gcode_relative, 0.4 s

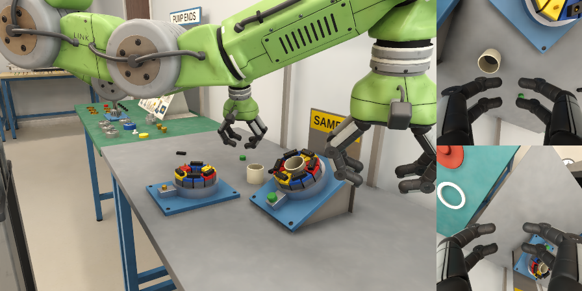R 392 -464 1081, 11 8 -99, -64 77 -1, 40, tips 18 -28 131, 18 28 131, -18 27 130, -18 -27 130. L 506 35 977, 18 15 -97, -59 81 2, 23, tips 19 21 130, 18 -19 130, -18 -19 130, -18 19 130. Base. Camera 13 -710 1263, 46 83 -31, 87 -49 -1

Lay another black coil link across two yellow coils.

T1 G91 G1 X0.0 Y0.0 Z0.0 A0.0 B0.0 C0.0 S40.0
T2 G91 G1 X85.9 Y-8.1 Z-28.1 A2.9 B-4.7 C-14.9 S22.8
T2 M100 (thumb) 0.0 -0.8 -0.2
T2 M100 (index) 0.0 -0.6 -0.2
T2 M100 (middle) 0.0 -0.1 -0.7
T2 M100 (ring) 0.0 0.1 -0.7
